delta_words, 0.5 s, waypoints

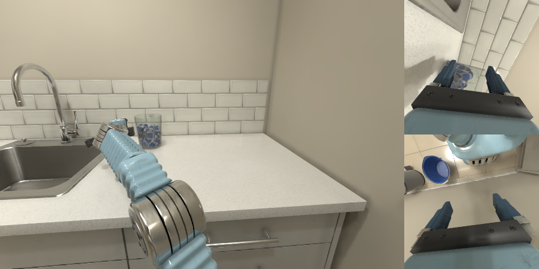R 353 259 -201, 0 100 0, -9 0 100, 94. L -313 190 681, -24 18 95, -12 -98 15, 70. Camera 1201, 0 29 96, 100 0 0

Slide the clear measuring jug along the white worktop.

R right 0 tipaway 0 L left 3 down 10 away 34 tipaway 4 tipleft 1
